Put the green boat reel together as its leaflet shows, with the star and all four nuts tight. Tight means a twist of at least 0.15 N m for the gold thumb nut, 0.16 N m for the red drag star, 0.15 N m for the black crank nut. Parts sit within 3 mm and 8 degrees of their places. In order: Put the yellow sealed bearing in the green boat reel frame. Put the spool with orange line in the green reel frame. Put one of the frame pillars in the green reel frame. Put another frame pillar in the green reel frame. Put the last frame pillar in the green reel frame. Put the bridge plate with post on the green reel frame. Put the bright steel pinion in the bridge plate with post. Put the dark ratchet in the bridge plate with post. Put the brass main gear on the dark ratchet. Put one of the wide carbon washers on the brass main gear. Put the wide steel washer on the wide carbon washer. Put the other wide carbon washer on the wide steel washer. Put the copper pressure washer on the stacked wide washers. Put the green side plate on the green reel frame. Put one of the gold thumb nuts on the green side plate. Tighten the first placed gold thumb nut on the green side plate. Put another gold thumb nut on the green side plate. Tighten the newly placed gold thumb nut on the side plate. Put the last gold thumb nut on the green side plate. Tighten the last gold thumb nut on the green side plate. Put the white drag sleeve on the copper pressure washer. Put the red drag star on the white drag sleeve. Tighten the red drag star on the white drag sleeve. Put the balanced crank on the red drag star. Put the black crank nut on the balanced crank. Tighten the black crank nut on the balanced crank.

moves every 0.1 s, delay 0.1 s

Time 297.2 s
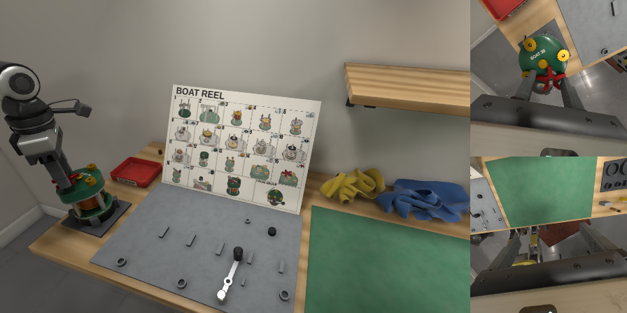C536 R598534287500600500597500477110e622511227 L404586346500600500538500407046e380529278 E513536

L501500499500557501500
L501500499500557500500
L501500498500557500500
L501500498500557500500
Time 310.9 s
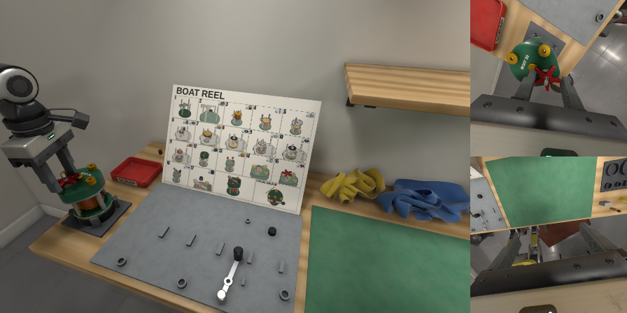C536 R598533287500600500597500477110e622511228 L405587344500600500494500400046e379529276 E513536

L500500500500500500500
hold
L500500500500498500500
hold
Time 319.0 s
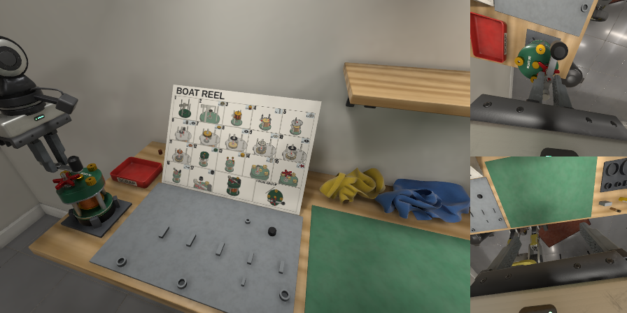C536 R598533287500600500597500477110e622511228 L405577345500600500471500404017e380528277 E513536

hold
L500500500
L500500500500499500500
L500502500500497500500
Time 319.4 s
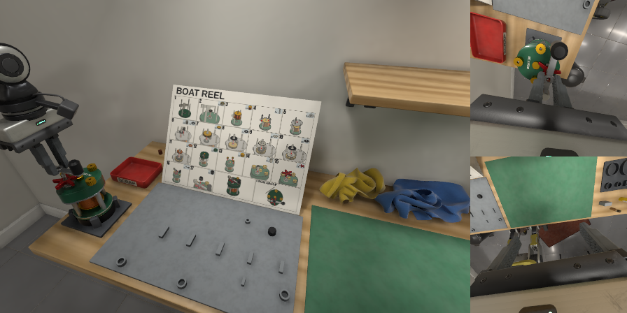C536 R598534287500600500597500477110e622511228 L404579345500600500470500405017e380528277 E513536

L501503501500495500500
L501502501500496500500
hold
hold
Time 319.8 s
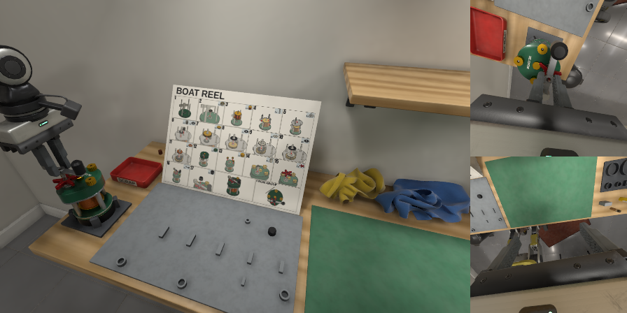C536 R598534287500600500597500477110e622511228 L405580345500600500475500403017e380528277 E513536

L500500500
L500502500
L500504500
L500505500
L500505500
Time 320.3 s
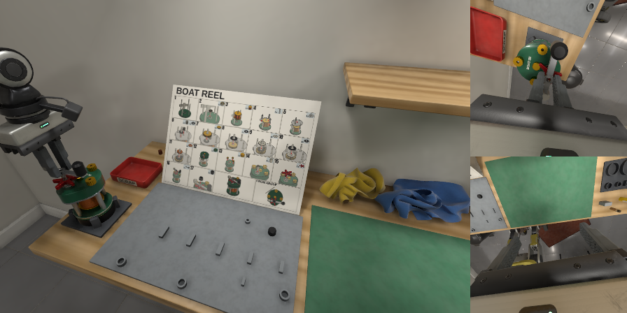C536 R598534287500600500597500477110e622511228 L405581345500600500475500403017e380528277 E513536

L500505500
L500506500
L500506500
L500505500
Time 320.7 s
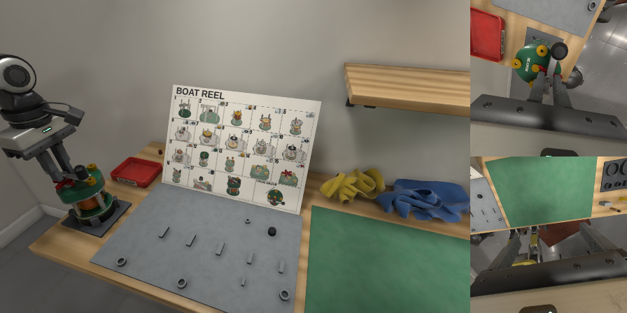C536 R598534287500600500597500477110e622511228 L405583345500600500475500403017e380529277 E513536

L500505500
L500505500
hold
hold
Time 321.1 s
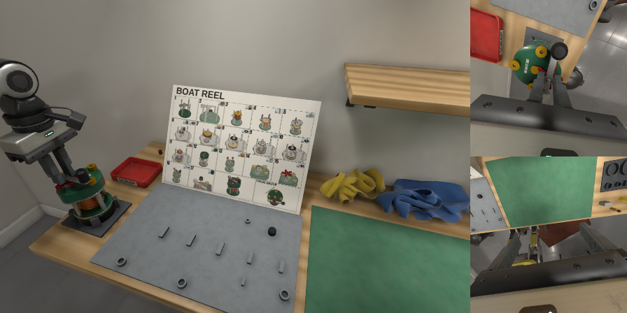C536 R598534287500600500597500477110e622511228 L405585345500600500475500403017e380529277 E513536

L500501501500500500515
L500501501500500500508
hold
L500501500
L500498500
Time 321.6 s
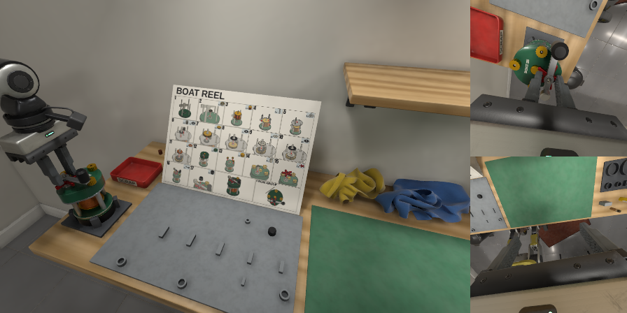C536 R598534287500600500597500477110e622511228 L405585345500600500475500403025e380529277 E513536

L500486500
L503472500
L517467498
L532471497500501500504e507486509
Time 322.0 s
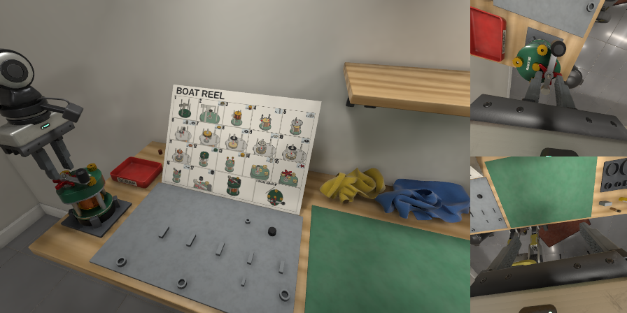C536 R598534287500600500597500477110e622511228 L405581345500600500475500403025e380528277 E513536

L544485496
L551498496
L554505495
L555506495499501500500
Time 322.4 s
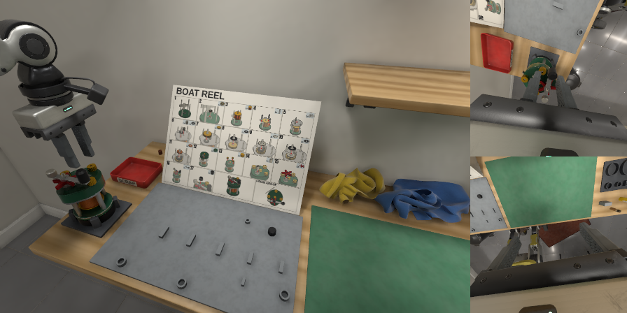C536 R598534287500600500597500477110e622511228 L420572343500600501475500403029e384523283 E513536

L555506495e522488523
L554506496500501499500
L554505496
L554506495500501499500
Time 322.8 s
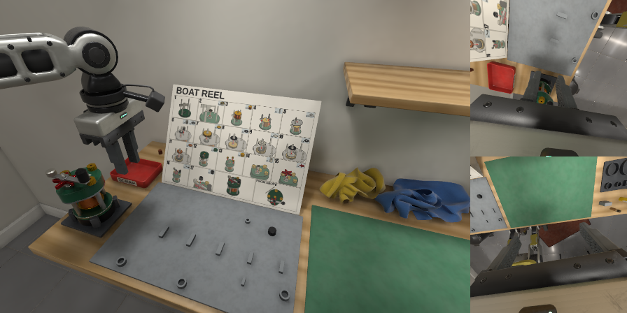C536 R598533287500600500597500477110e622511228 L447574341499600500473500404029e394519293 E513536

L554506495500502500500e534492524
L553505496e536492522
L553505496e539495521
L553506496500501499500e541497519
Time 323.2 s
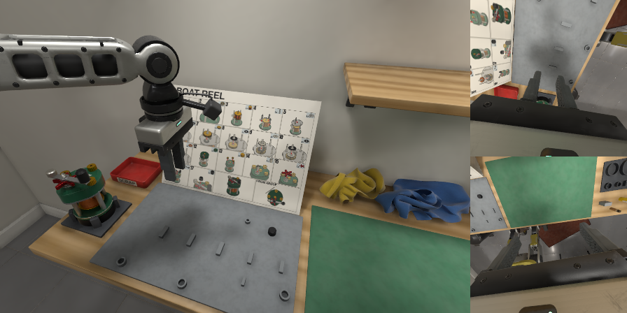C536 R598533287500600500597500477110e622511228 L468577339499600500472500404029e409516304 E513536

L554506496e545498517
L554506496e545501514
L554505497500501500500e548502511
L554506496e549503508
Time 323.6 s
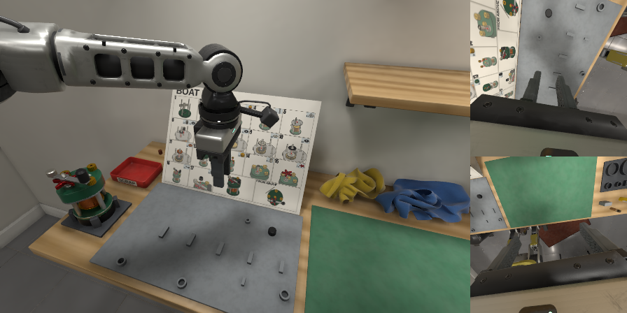C536 R598534287500600500597500477110e622511228 L495579337499600500471500404029e429515311 E513536

L553507496500501499500e548505505
L548510496501501499500
L533518497
L517527499
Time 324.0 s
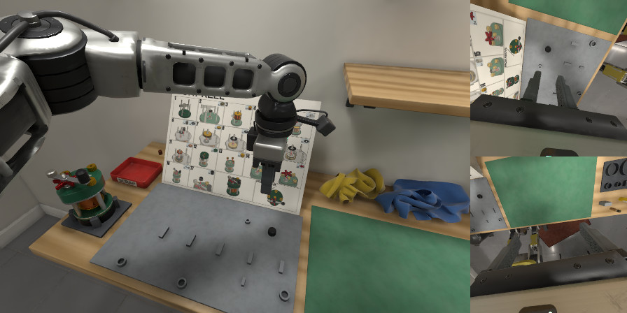C536 R598534287500600500597500477110e622511228 L518583335499600500469500405029e450518314 E513536

L505530500
L501529500
L500529500e502512501
L500529500
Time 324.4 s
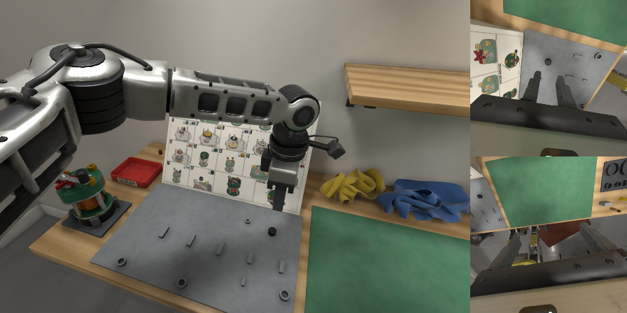C536 R598534287500600500597500477110e623511227 L523594334500600500469500405029e455525314 E513536

L499529500
L499529500
L500528500
L500524501
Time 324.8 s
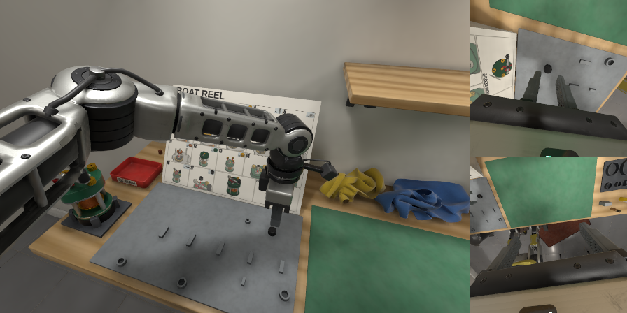C536 R598533287500600500597500477110e622511228 L523606334500600500469500405029e457531315 E513536

L500514500
hold
hold
hold
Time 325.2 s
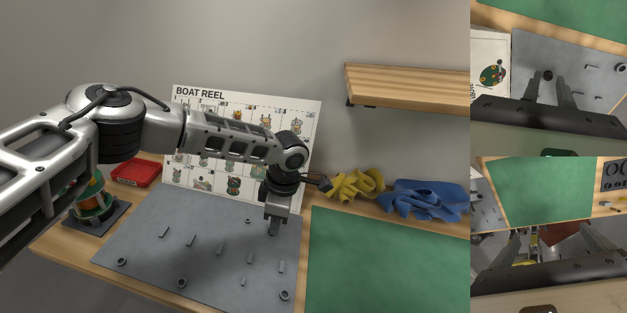C536 R598533287500600500597500477110e622511228 L523615334500600500469500405029e458535315 E513536

L500507501
L501513501
L501514500e506504499
L500510501e503502499
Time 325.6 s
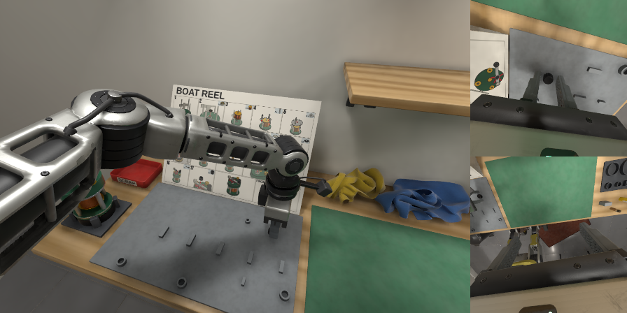C536 R598533287500600500597500477110e622511228 L523618334500600500469500405029e458537315 E513536

L500505500
hold
hold
L500500500500500500471
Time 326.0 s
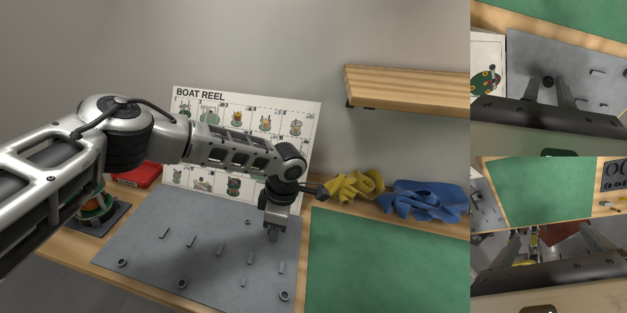C536 R598534287500600500597500477110e623512227 L523621335500600500469500405029e459539314 E513536

hold
hold
hold
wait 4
L500485500
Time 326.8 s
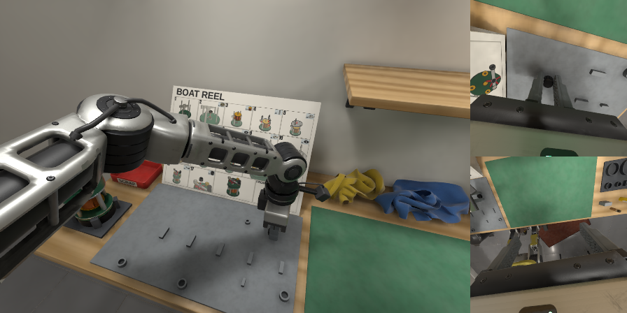C536 R598534287500600500597500477110e623512227 L523621335500600500469500405019e459539314 E513536

L500469500
L500458500
L501453500e494472499
L501450500
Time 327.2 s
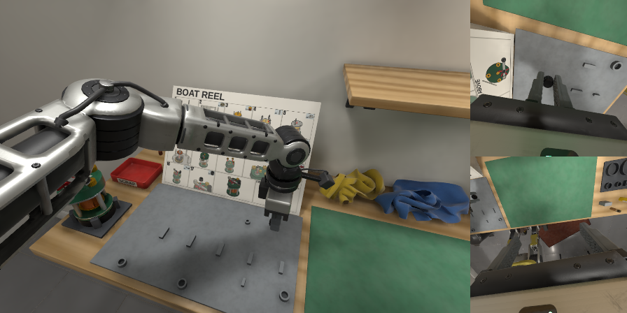C536 R598534287500600500597500477110e623512227 L523610335500600500469501405019e457533315 E513536

L500449500
L498450500
L494453500499499500500e492476496
L479462501499495500500e479476496
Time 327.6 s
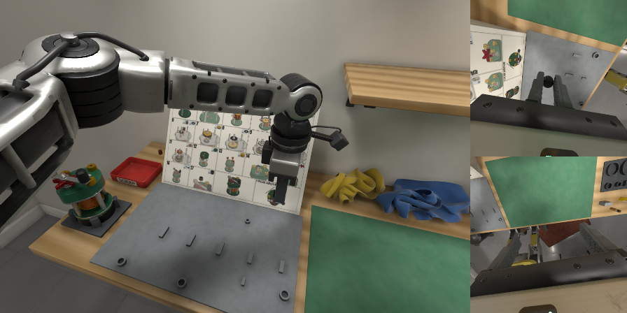C536 R598534287500600500597500477110e622511228 L523587335500600500469500405019e454521314 E513536

L463473504500490500500
L453486505500487500500
L449494505500486500500
L447498505499486501500
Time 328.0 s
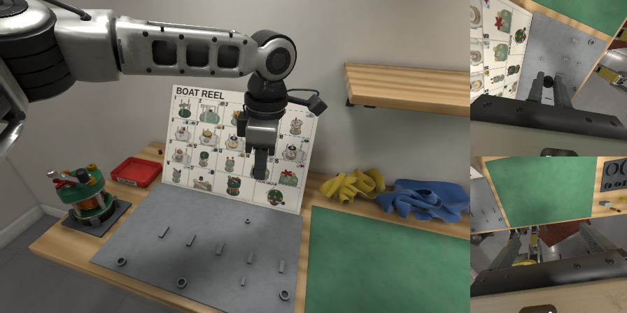C536 R598534287500600500597500477110e622511228 L509574336501600500482501402019e440513312 E513536

L447499505499486501500e455498489
L447499505500485501500e457498486
L447499504500485500500e457500483
L447499504500486500500
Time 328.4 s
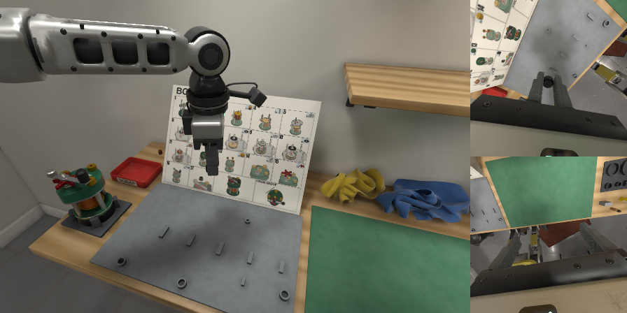C536 R598534287500600500597500477110e622511228 L485573338500600500504500400019e420512308 E513536

L447498505500486501500
L447499505499486501500
L447498504499486500500
L447498505500486500500e469507476
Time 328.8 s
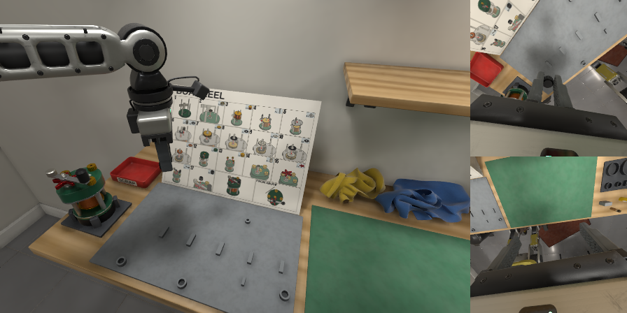C536 R598533287500600500597500477110e622511228 L462573340500600500526500403019e402515299 E513536

L447498505500486501500e474506477
L448498505500485501500e477508478
L447499505500485501500e479509479
L447499506500486500500e482509480
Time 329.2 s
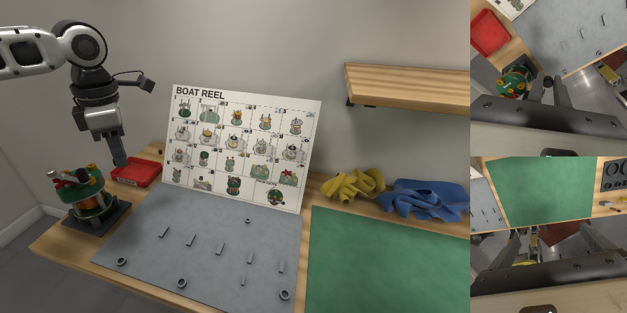C536 R598533287500600500597500477110e622511228 L438571343500600500547500412019e390518289 E513536

L447499506500486500500
L449501505500486501500
L454505504500488501500
L469515502500492501500
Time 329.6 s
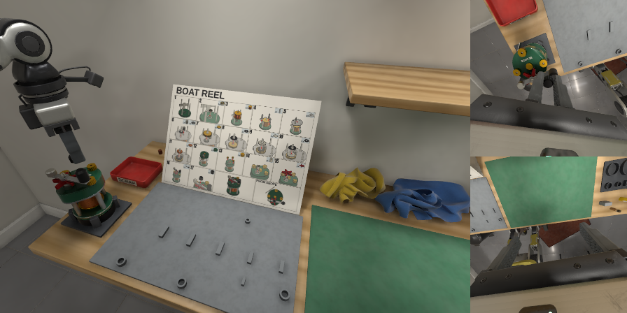C536 R598533287500600500597500477110e622511228 L415571345501600500565500424019e383523281 E513536

L485521501500496501500
L495514501
L499505500
hold
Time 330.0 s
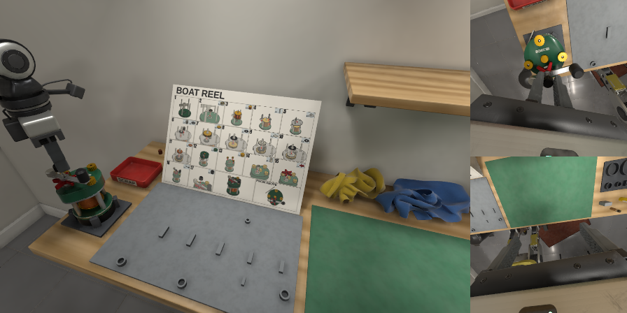C536 R598533287500600500597500477110e622511228 L406578346500600500570500429019e381526279 E513536

hold
L500502501
L500505501
L500506500
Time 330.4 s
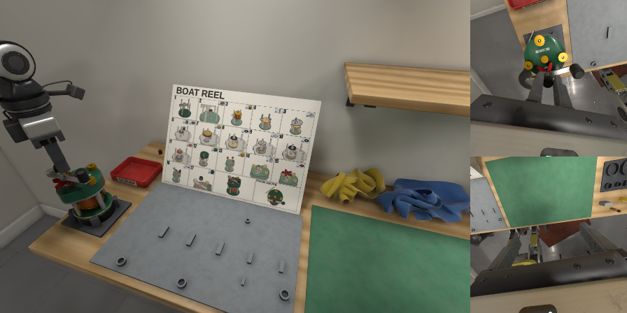C536 R598533287500600500597500477110e622511228 L406578346500600500570500429019e381526279 E513536

L500505499500501500500
L500505499500508500500
L500504500500517500500
L501504500500525499500
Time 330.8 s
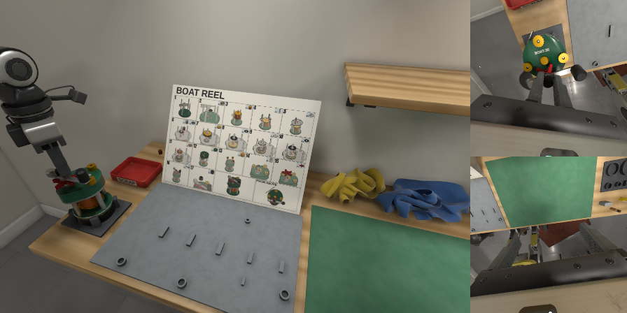C536 R598533287500600500597500477110e622511228 L406581346500600500567500425019e380527278 E513536

L501504499500531499500e500498500
L501502499501538500500
L500502499500544500500
L500502499500546500500
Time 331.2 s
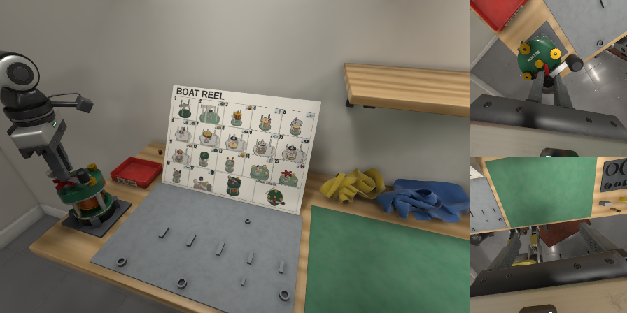C535 R598534287500600500597500477110e622511228 L406582345500600500526500403019e380527278 E513536

L499502499501547500500
L499502499500547500500
L499502500500547500500
L498502500501548500500e499498497
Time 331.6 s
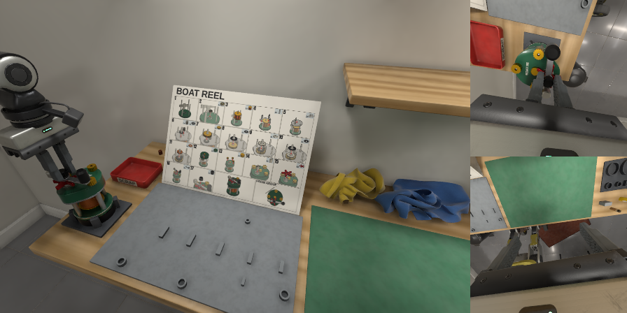C535 R598534287500600500597500477110e622511228 L406582344500600500457500410019e380528278 E513536

L498502500501548500500
L498502501500547500500
L498502501500544500500
L499502502500527500500
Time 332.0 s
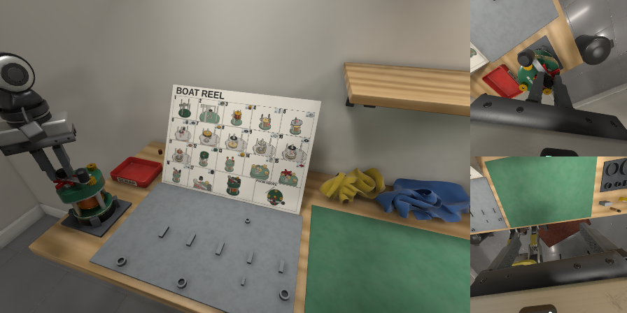C535 R598533287500600500597500477110e622511228 L405582344500600500408500461019e379528277 E513536

L500502502500509500500
hold
L500502502501500500500
hold
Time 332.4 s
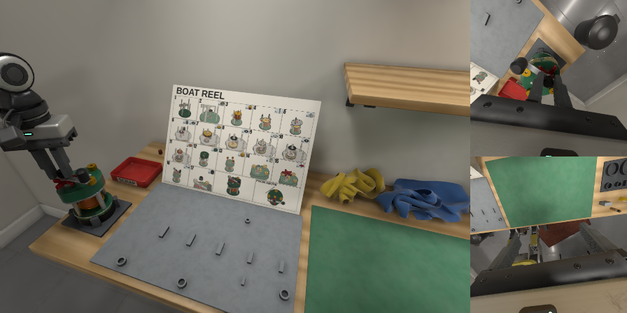C535 R598533287500600500597500477110e622511228 L405582344500600500401500485019e379528277 E513536

hold
L500501502
L500500502500500500515
L500500502500500500505
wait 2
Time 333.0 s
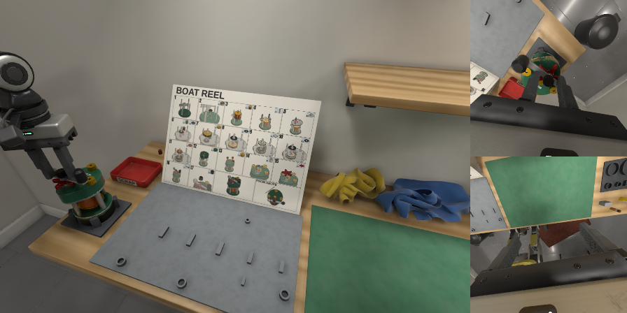C536 R598533287500600500597500477110e622511228 L405582344500600500401500485024e379528277 E513536

L501500500501495500500
L501500500501475500500
L502500500500454500500
L502500501500444500500e501497501
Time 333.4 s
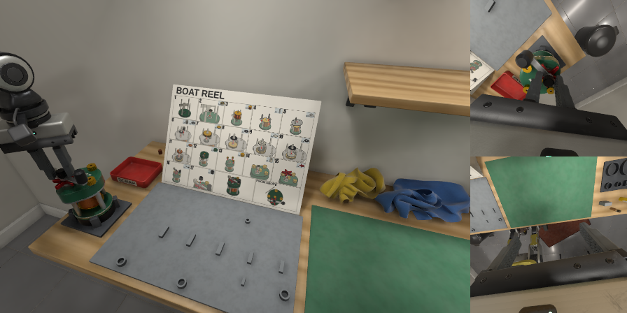C536 R598533287500600500597500477110e622511228 L405582344500600500408500460024e379528276 E513536

L502500502500443500500
L502500502500443500500
L501500502500442500500
L500500503500442500500e502497503
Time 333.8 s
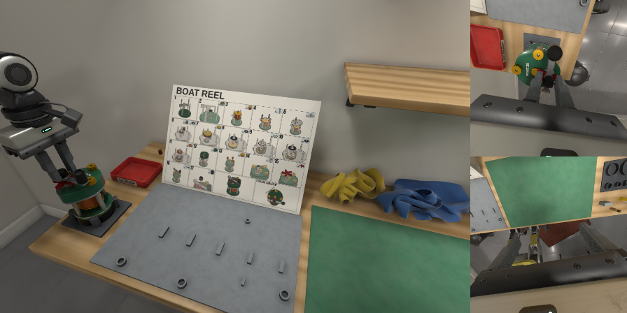C536 R598533287500600500597500477110e622511228 L406582345500600500461500408024e380528277 E513536

L500500503500442500500
L499500502500442500500
L499500502500446500476
L499500501500467499500
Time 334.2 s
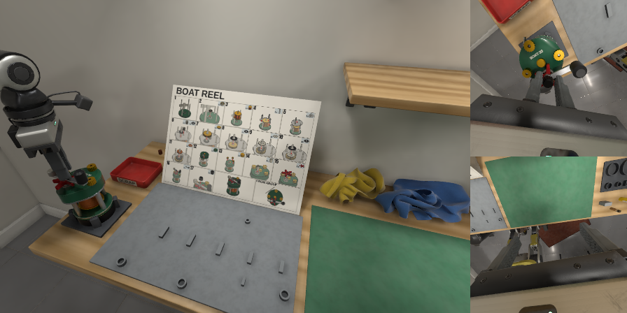C536 R598534287500600500597500477110e622511228 L406582346500600500556500417022e380527278 E513536

L500500501500489500500
L500500501500498500500
L500500500500504500500
L501500500500525500500e500497499
